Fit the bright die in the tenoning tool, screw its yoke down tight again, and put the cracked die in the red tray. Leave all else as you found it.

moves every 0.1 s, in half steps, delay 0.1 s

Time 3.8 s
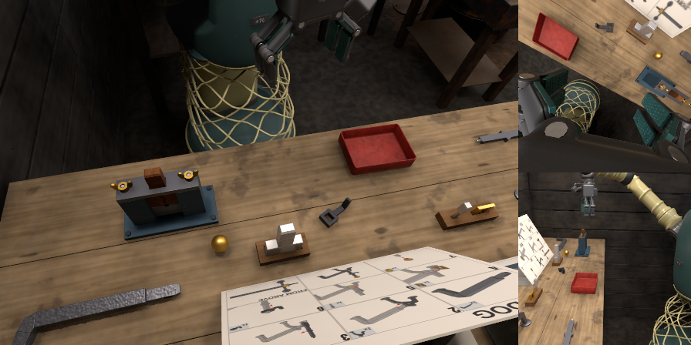C557 R517582353500600500410500456112e401533385

hold
R490500496500514500500
R476498488500538500500
R456498480500566500500
R440498470500590500500
R431500464500602500500
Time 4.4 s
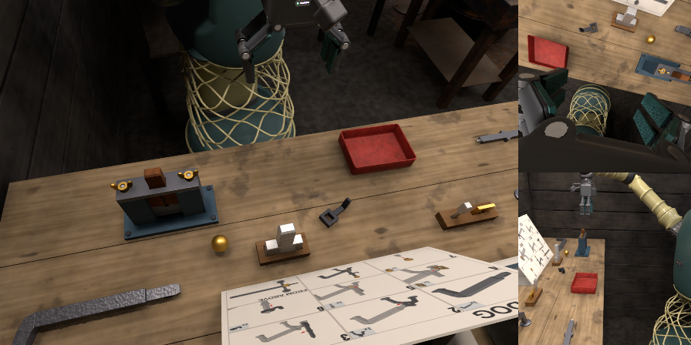C557 R508582348500600500400500500112e395531389

R431500462500608500500e464480537
R431500462500610500500
R430496463500610503500
R429496464500610503500
R429500464499610501500
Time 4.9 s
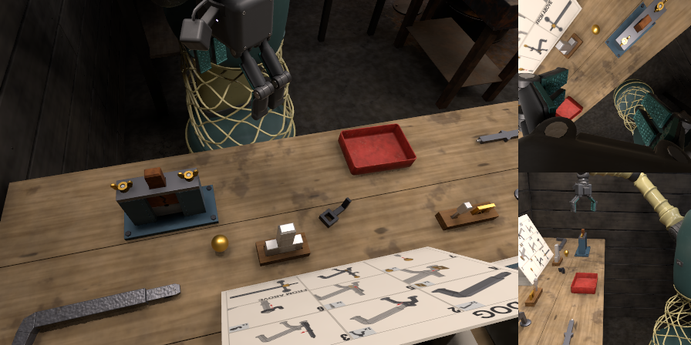C557 R491581338500600501440500580112e387528397

R427500463499610501500e478476540
R426498462499610501500e484474540
R429496462499610501500e489474537
R427498460500612500500e495474534
R427500460500610500500
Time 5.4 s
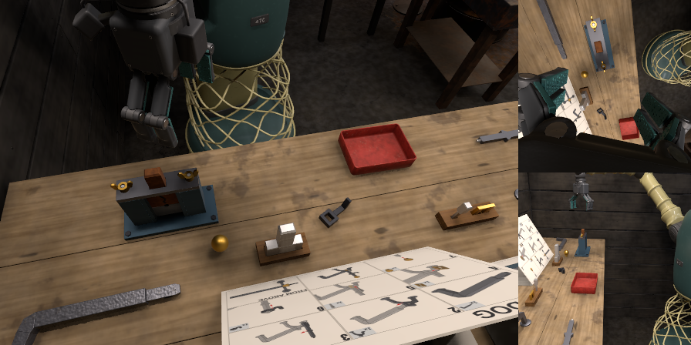C557 R469582326501600501549499587112e381520408

R427502460499610501500
R429506462500610503500
R429508464500610503500e520470528
R429510464499610501500e525470526
R427514466499610501500e526472522
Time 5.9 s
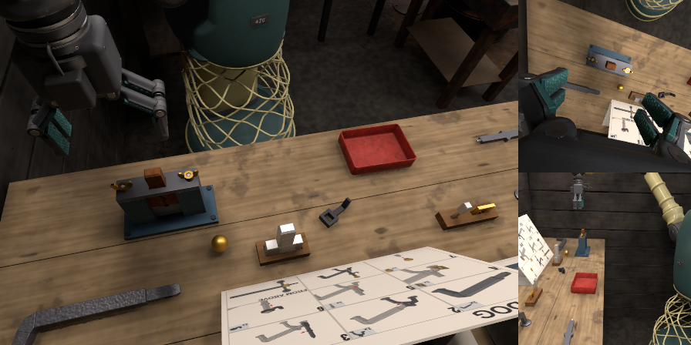C557 R451583317501600501599499512112e383515414

R430522466499610501500
R437532464500610503500
R444542468500608503500
R454552475499602501500e551480496
R469552486499586501500e532492492
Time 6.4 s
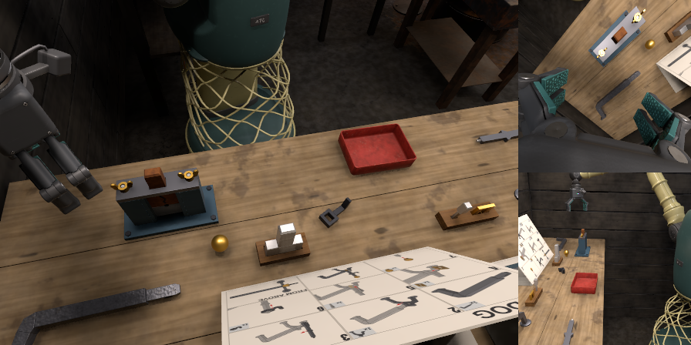C557 R434592307501600501561500421112e391509417

R486542495499562501500e496510487
R494528497499536501500e480514489
R497512500500514500500e489508495
R503500503e496502499
hold
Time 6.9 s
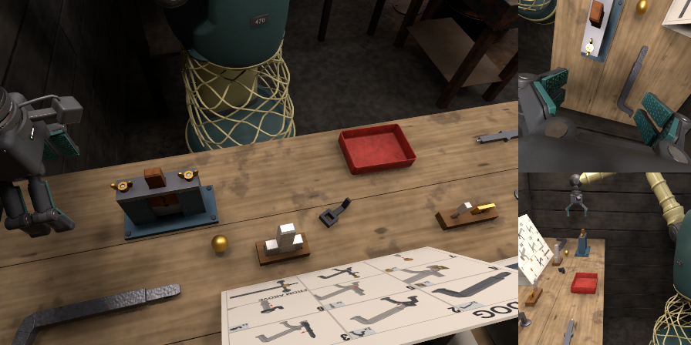C557 R431600306500600500525500403112e392510415

hold
hold
R501478499e484506502
R506458506500500500460e466512506
R523466536500502500460e451514519
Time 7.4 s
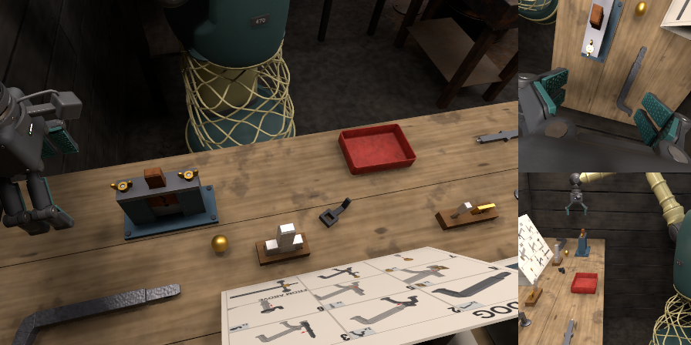C557 R431595306500600500525500403110e389511416

R542492566500502500460e461500532
R546530570500502500460e482490530
R539562560500502500461
R525586538
R510592518501502499500
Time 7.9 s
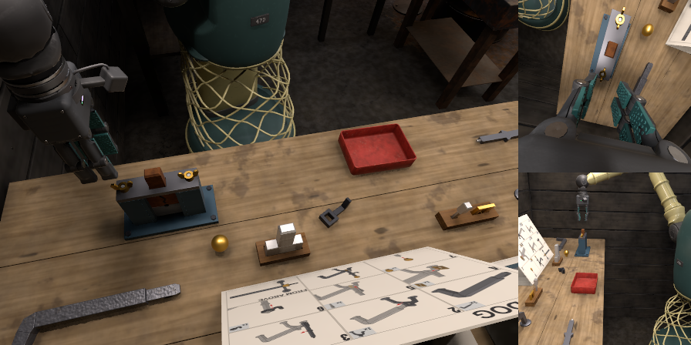C557 R440606321500600499523499403032e384511421

R503578506
R501556501500502500500
R501538501
R503526500
R501514499
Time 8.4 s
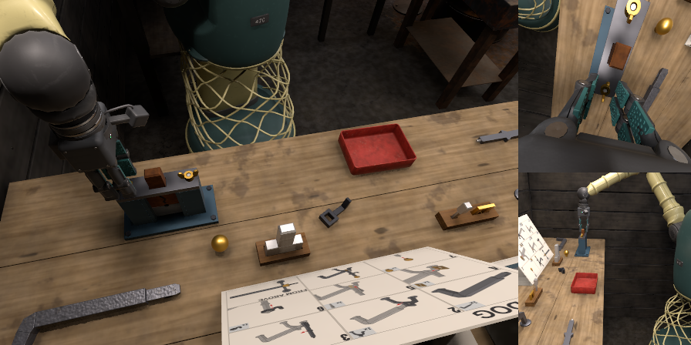C557 R441620322500600500522500402032e384513416

hold
hold
R501498501500500500468
hold
hold
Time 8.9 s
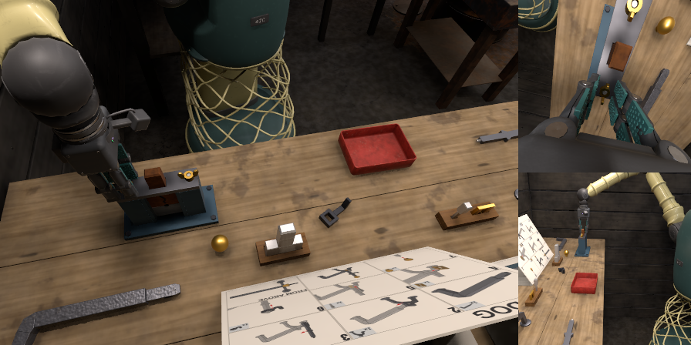C557 R441621321500600500522500402018e384514415

hold
hold
hold
R501498501500500500540
R501498501500500500540
R500498500500500500540
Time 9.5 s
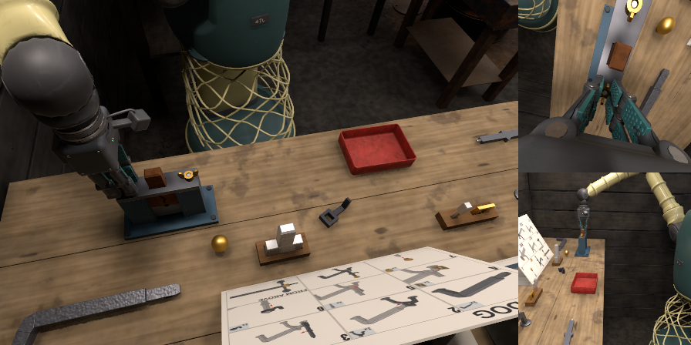C557 R441621321500600500522500402024e384514415

R500500500500500500535
hold
hold
R501498501
R501496501
R501484501
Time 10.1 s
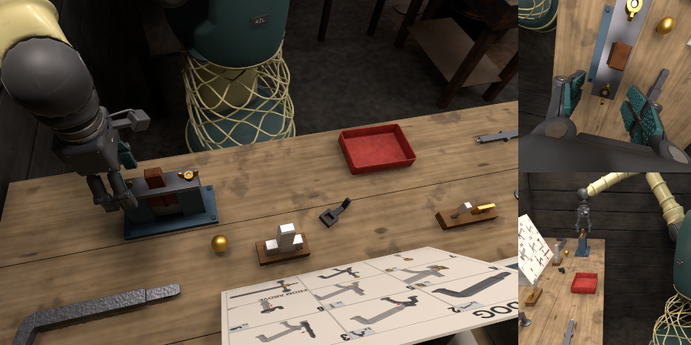C557 R441621321500600500522500402070e384514415

R500464500
R500448500
R501444499
R503456500
R501472499
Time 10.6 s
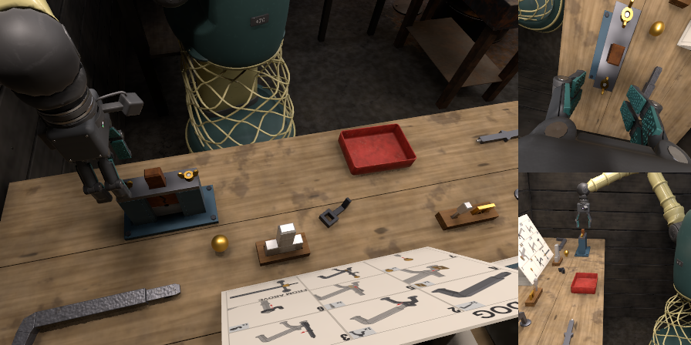C557 R441610321500600500522500402070e384511419

R500486500
R500494500
hold
hold
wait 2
R503500497 B498500500
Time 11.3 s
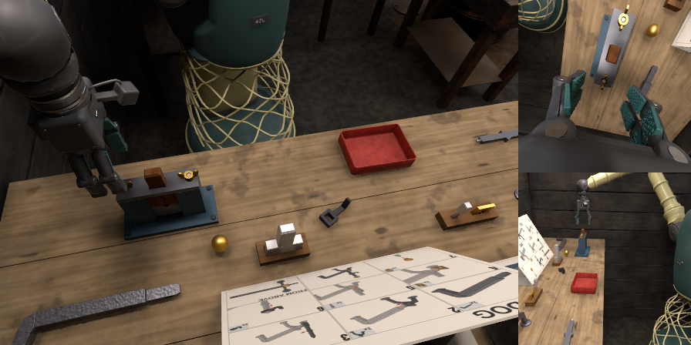C557 R441608321500600500522500402070e384511420

R506500494 B496500500
R506498491 B494500500
R507498487 B493500500
R508498486 B492500500
R510500484 B491500500
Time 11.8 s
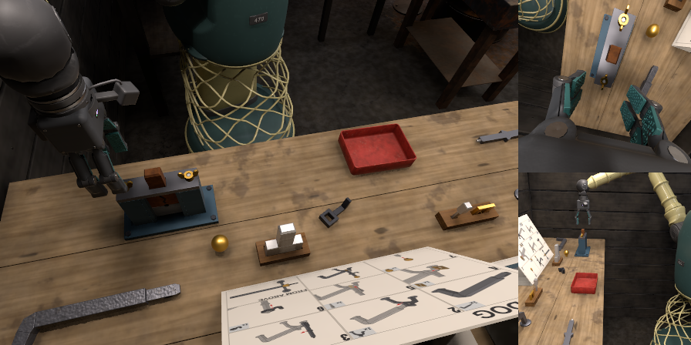C557 R441608321500600500522500402070e384511420

R510500484 B490500500
R508498483 B490500501
R508498483 B490500501
R508500486 B491500500
R507500490 B493500500
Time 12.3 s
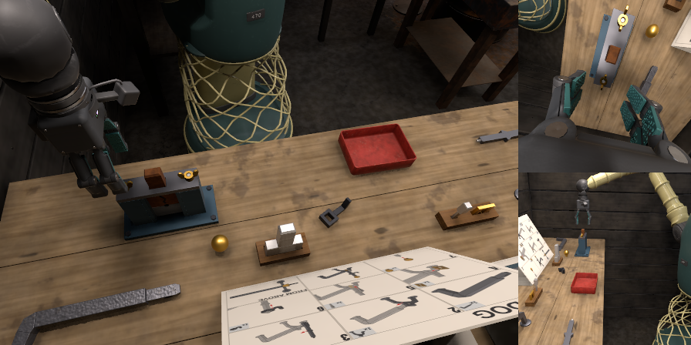C557 R441608321500600500522500402070e385513421

R506498491 B494500500
R506500491 B496500500
hold
hold
hold
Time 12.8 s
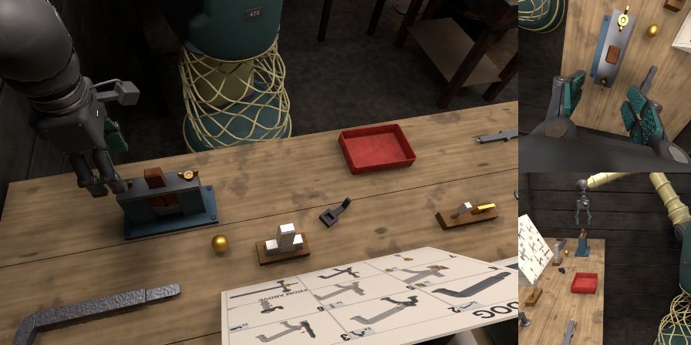C557 R441608321500600500522500402070e386513421

hold
hold
hold
hold
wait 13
R500500500499500501500
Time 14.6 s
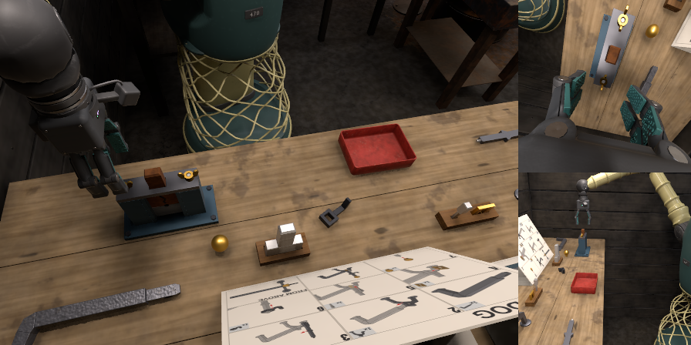C557 R441608321500600500522500402070e386513421

R499500496497498503500
R496500493494494506500
R491502489490492510500
R490502485486490512500
R490500482485488513500
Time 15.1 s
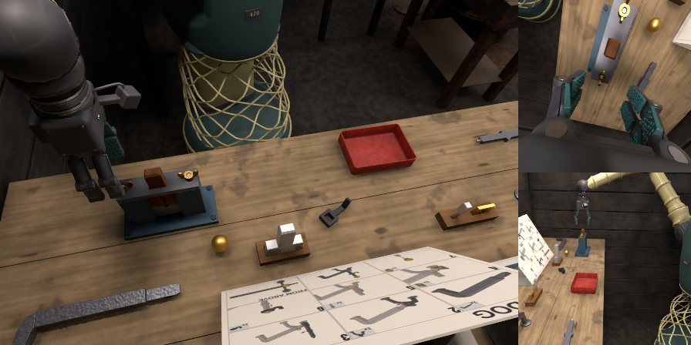C557 R439608318494600493528495404070e388511422

R485498478483484517500
R485496475479480522500
R488492472478476523500e538476515
R488488469476474524500e543474516
R488484466476470527500e544474518
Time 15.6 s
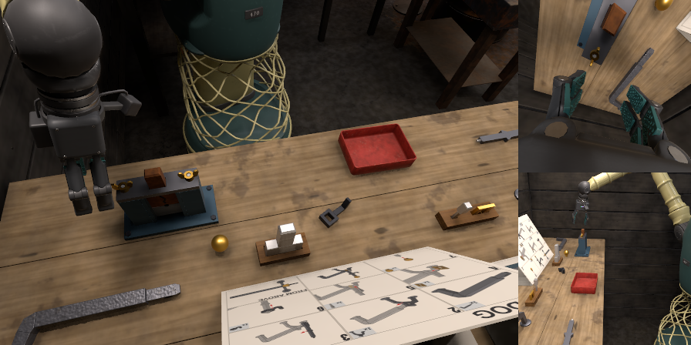C557 R436607311480594472548485413070e396506425

R492480465475464532500e548474519
R497474466475460534500e551472522
R504472467475458534500e554472525
R511468466478454534500e557474524
R519468466481448537500e560476524
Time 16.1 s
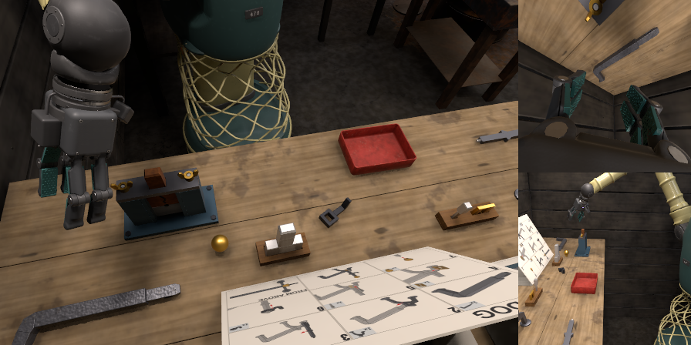C557 R435602302470579446577486437070e406501429

R526466467482446539500e563476524
R535468473484442540500e565478524
R541474478488438541500e567480526
R548482488492436543500e568482524
R554490496495436543500e568486524
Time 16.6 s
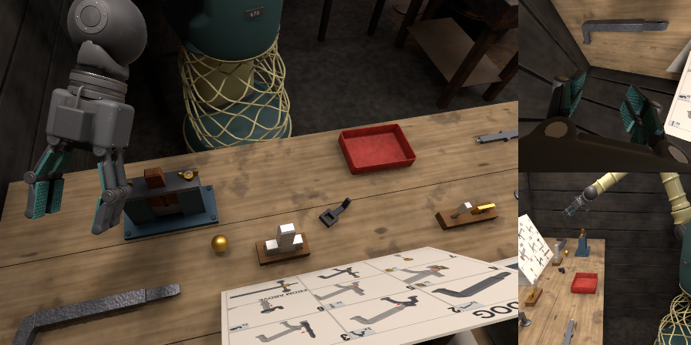C557 R445594294483559421598518492070e426494437

R555498503501434542500e567490520
R551506502506436542500e561496512
R545512494511440535500e551502496
R537518485513444527500e541510484
R528518483516448524500e532514475
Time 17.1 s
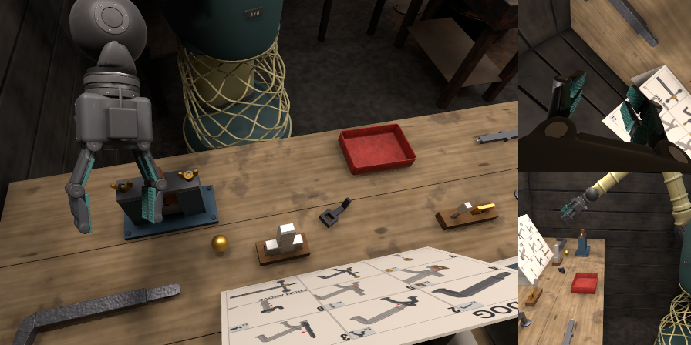C557 R457595294506561421578546542070e440493439

R521518484517452522500e531516471
R514520491519454521500e528518471
R507524501520456522500e528518471
R499522507523460522500
R493520513523462522500
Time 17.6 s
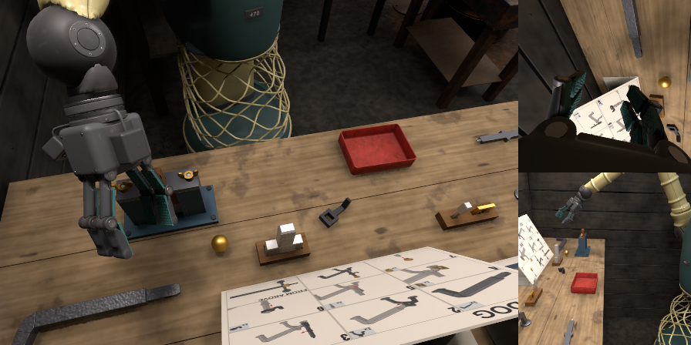C557 R461601292523576439541549577070e449498432

R488520516524464521500
R479518519526468522500
R478516523526472522500e534520477
R476512524524476521500e532520478
R475506526524478521500e527518481
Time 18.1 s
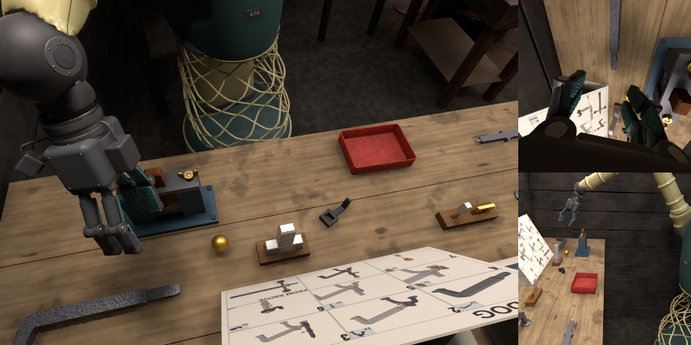C557 R456606297520592466506534594070e456502426

R471504525524480518500e521518481
R472502523523482517500e521516481
R476500522521484515500
R478496520519488515500
R479494519516490512500
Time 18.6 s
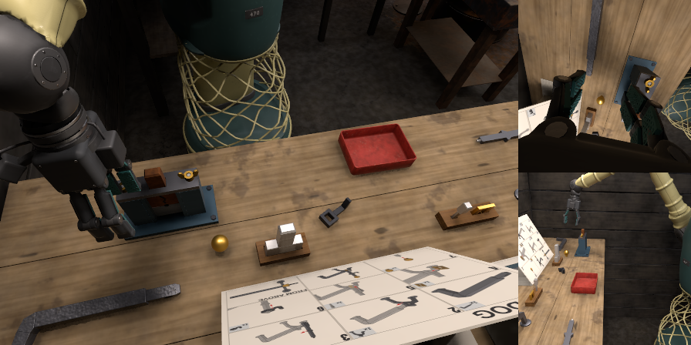C557 R448607303507599490484511598070e462507421

R482494516513492510500
R486496512511494508500
R490496510510496507500
R493498507507498504500
hold
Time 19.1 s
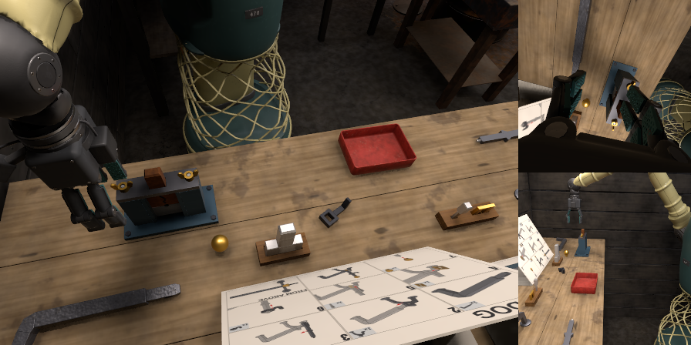C557 R444606307501600500478500598070e464509419

R499498501
hold
hold
hold
R496502521500500500462
R491506544
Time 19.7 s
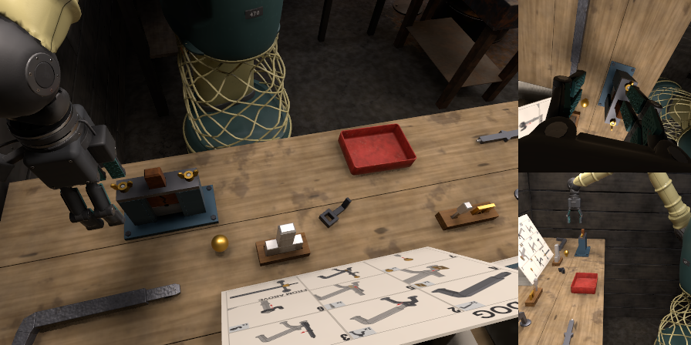C557 R444606308500600500478500598069e464508420

R488504564e512476545
R487508568e512476548
R492532548e506488525
R495556523501500501500e501502496
R497556503e501510482
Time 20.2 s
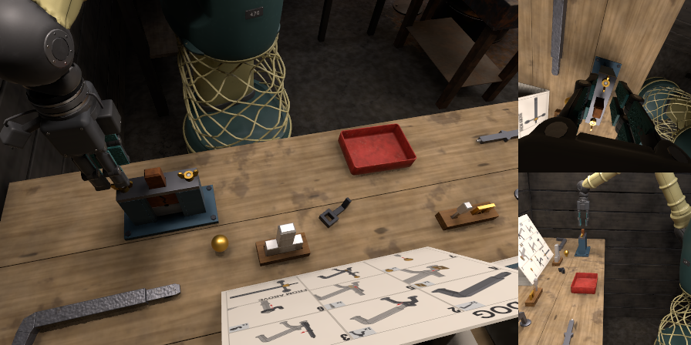C557 R441611321501600499478501598032e465504428

R499540499
R500528503
R500522503
R500514500
hold
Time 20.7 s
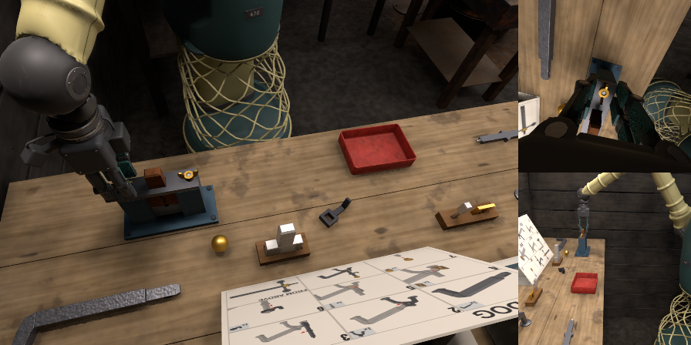C557 R440621321500600500478500598032e465506424

hold
R501498501500500500468
hold
hold
hold
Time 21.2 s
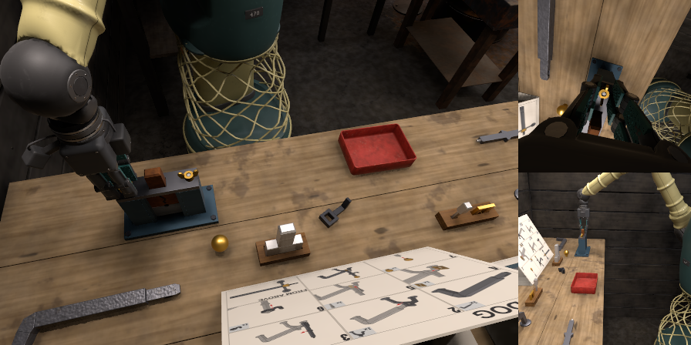C557 R441621321500600500478500598013e465506424

hold
hold
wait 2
R497498500500450500500
R499500501500400500500
R497500500500380500500
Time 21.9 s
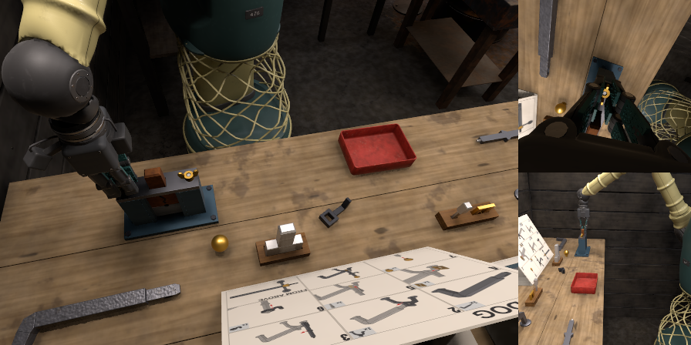C557 R441621321500600500465500594012e462505424

R497500500500380500500
R497500500500380497500
R499500501500380497500
R499500501501380499500
R500500500500380500500
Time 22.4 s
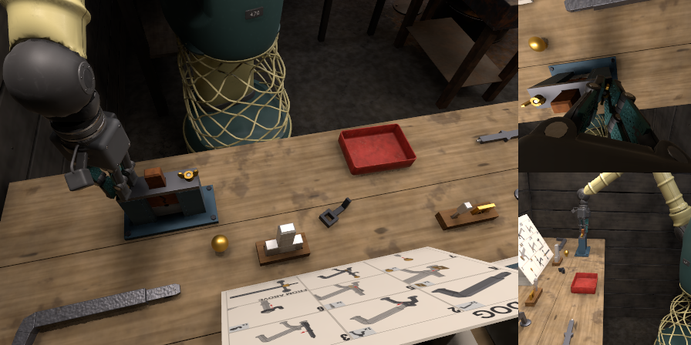C557 R441621321500600500400500509012e434501424

R500500500501380499500
R497500500501380499500
R497500500500380497500
R497500500500380497500
R499500501501380499500
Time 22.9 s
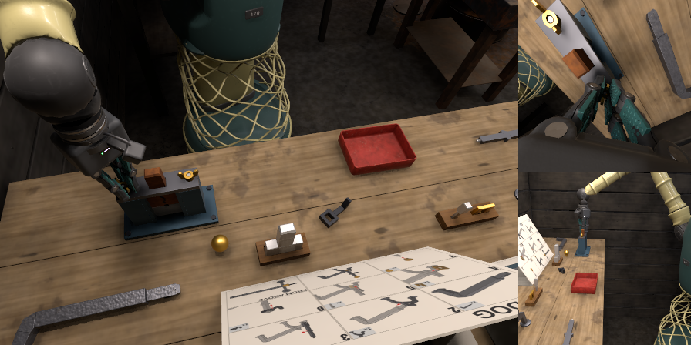C557 R441621321499600500449500414012e406506421

R500500500500390500500
R500500500499432499500
R500500500500474497514
hold
hold
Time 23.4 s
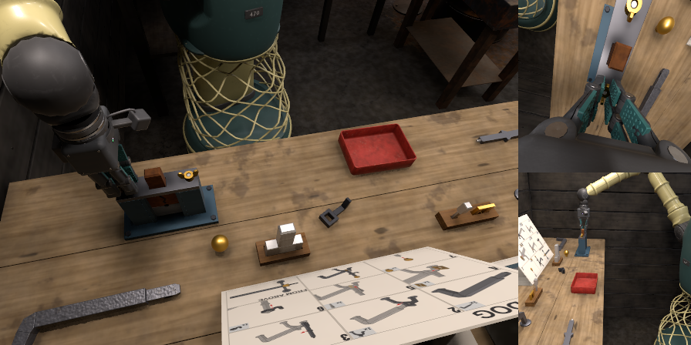C557 R441621321500600500523500403015e388514418

hold
R500496503500510500500
R500480503500550500500e531476514
R501466501500594500500e567456526
R504468501500616503500e591450527
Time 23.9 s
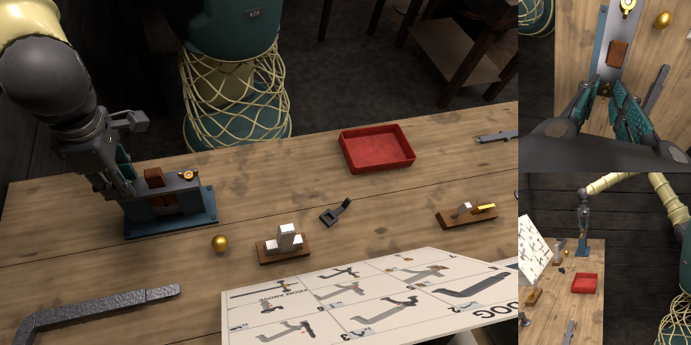C557 R440620321501600500507500400026e391512419

R504482501501620501500e599458521
R500496500500620500500e602464515
R500500500500620500500
R501498501500620500500
R501500501500618500500
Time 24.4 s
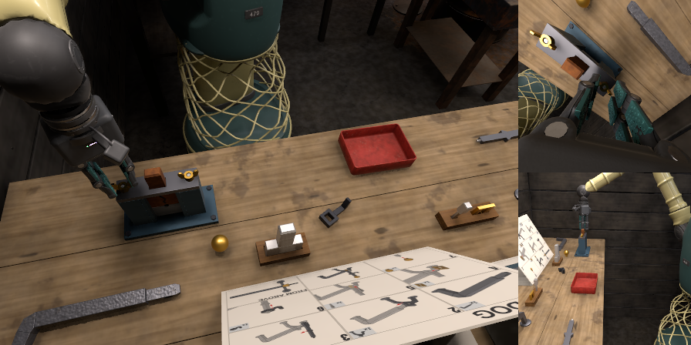C557 R441616321501600500409501459026e422500426

R499500501501618501500
R500500500501618501500
R503502500500618500500
R501508501499620501500
R500522500501620501500
